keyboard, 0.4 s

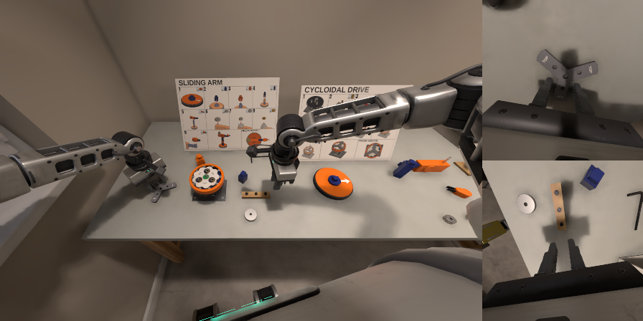R 112 438 291, 0 100 0, -9 0 100, 22. L -317 517 333, 0 100 0, -64 0 -77, 40. Base. Head -14 49. Camera 531, 0 75 66, 100 0 0

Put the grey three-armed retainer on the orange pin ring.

L> r1 x40
